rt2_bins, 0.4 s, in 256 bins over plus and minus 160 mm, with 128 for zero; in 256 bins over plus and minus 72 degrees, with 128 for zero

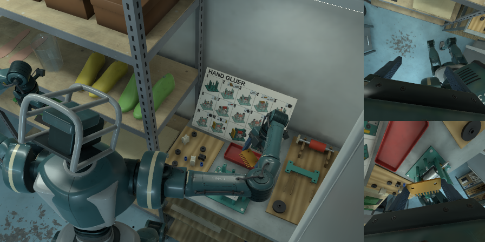R 320 -537 177, -22 34 -92, -83 -56 0, 79. L 229 221 432, 0 0 -100, -34 -94 0, 110. Base. Camera -501 -402 1421, 61 10 -79, 14 -99 -2

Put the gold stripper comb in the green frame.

0 126 139 127 128 129 157 84 128 128 128 128 128 128 0 128 128 128
